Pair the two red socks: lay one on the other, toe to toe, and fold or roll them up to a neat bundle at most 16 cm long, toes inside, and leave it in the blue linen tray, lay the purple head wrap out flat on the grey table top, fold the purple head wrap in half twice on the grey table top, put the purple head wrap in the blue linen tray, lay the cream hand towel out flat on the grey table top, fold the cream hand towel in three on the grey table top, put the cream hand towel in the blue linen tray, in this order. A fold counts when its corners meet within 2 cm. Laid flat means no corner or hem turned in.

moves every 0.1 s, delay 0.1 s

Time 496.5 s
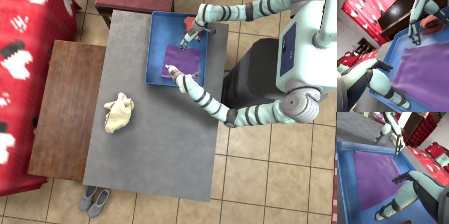C584 R525795377514597483408507461081t513490603i517585605m504590605e604779415 L503789336504599510569504427081t513510603i518412605m503411605e574772275

R497501501496513503500e508503501 L509503498502484498500
R497502501496513503500e508502507 L510504497502484498500e513509500
R497502502495513504500 L510505498502484498500e511507495
R497503502495513504500 L510506498503484499500
R498503501496513504500 L510506497503485499500
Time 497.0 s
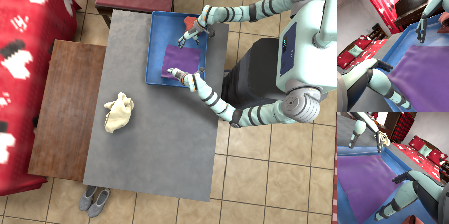C584 R523797378503596472401499486081t513490603i517585605m504590605e609781415 L508792334504599515588504453081t513510603i518412605m503411605e582777274

R499503500497512503500e509504499 L510506497502487499500e512506499
R499502500498509503500e505500506 L507504497501490500500e505502494
R499502501499505502500 L505502499501493500500e502501494
R500501500499502501500e501500503 L503501500
hold
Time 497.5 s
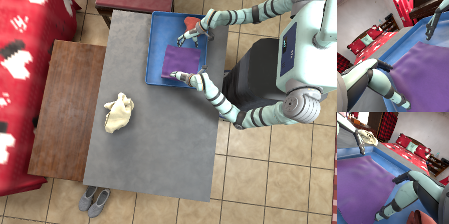C584 R521799378492594467400493505081t513490603i517585605m504590605e614783415 L512795333501598520596504474081t513510603i518412605m503411605e587780273

hold
R501498500
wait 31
R501499500 L501499500
R501503500 L501503500
R500507499 L501508499
